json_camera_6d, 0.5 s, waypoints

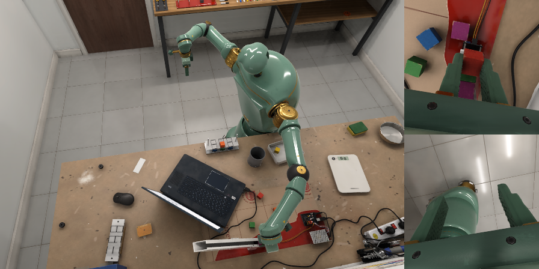R -101 -411 1580, 0 52 85, -17 -84 52, 68. L 295 476 1119, 18 49 85, 16 84 -52, 24. Base. Camera 2036, 0 -53 -85
{"right": {"position": [-0.101, -0.411, 1.580], "rotation": [-0.985, 0.146, -0.089, -0.171, -0.838, 0.517], "gripper": 0.068}, "left": {"position": [0.295, 0.476, 1.119], "rotation": [0.970, -0.232, -0.074, 0.161, 0.838, -0.522], "gripper": 0.024}, "base": [0.000, 0.000, 0.000]}

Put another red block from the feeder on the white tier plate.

{"right": {"position": [-0.100, -0.412, 1.579], "rotation": [-0.985, 0.146, -0.090, -0.171, -0.838, 0.518], "gripper": 0.068}, "left": {"position": [0.315, 0.461, 1.102], "rotation": [0.983, -0.181, 0.015, 0.163, 0.838, -0.522], "gripper": 0.000}, "base": [0.000, 0.000, -0.001]}
